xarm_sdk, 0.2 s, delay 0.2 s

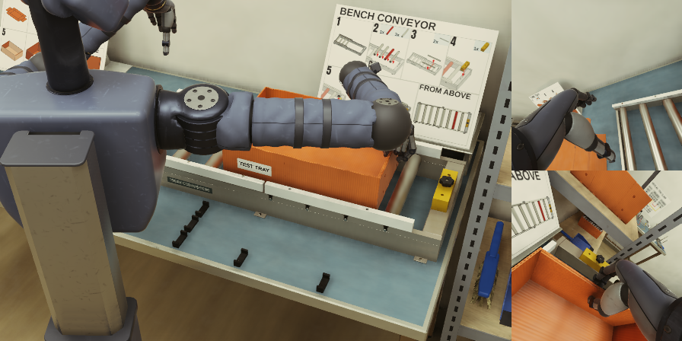R 340 -637 158, 0 0 -100, -39 -92 0, 17, tips 15 31 124, 23 63 126, 6 63 125, -10 40 66, -22 39 60. L 587 -85 334, 0 0 -100, -100 0 0, 96, tips 15 12 123, 21 -106 124, 4 -106 125, -13 -107 122, -28 -104 102. Base. Camera -959 -361 1132, 78 3 -62, 3 -100 -2
right.set_servo_cartesian([339.7, -636.8, 158.0, 179.9, -0.2, -22.8])
right.set_gripper_position(152)
right.move_thumb(15.2, 30.9, 124.0)
right.move_index(23.4, 63.0, 125.8)
right.move_middle(6.1, 63.0, 125.0)
right.move_ring(-9.9, 40.1, 66.2)
right.move_little(-21.5, 38.8, 60.0)
left.set_servo_cartesian([587.1, -85.2, 333.9, 180.0, 0.0, -90.0])
left.set_gripper_position(850)
left.move_thumb(15.0, 12.0, 123.1)
left.move_index(21.1, -105.6, 124.2)
left.move_middle(4.0, -106.2, 125.3)
left.move_ring(-12.6, -106.9, 121.5)
left.move_little(-28.1, -104.4, 102.2)
base.move(0.0, 0.0, 0.0)

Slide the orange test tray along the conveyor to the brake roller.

right.set_servo_cartesian([335.5, -646.4, 157.8, 179.9, -0.2, -22.8])
right.set_gripper_position(143)
right.move_thumb(15.3, 31.8, 123.8)
right.move_index(23.8, 63.3, 125.9)
right.move_middle(6.1, 63.2, 125.0)
right.move_little(-21.4, 38.8, 60.1)
left.set_servo_cartesian([587.2, -85.2, 333.9, 180.0, 0.0, -90.0])
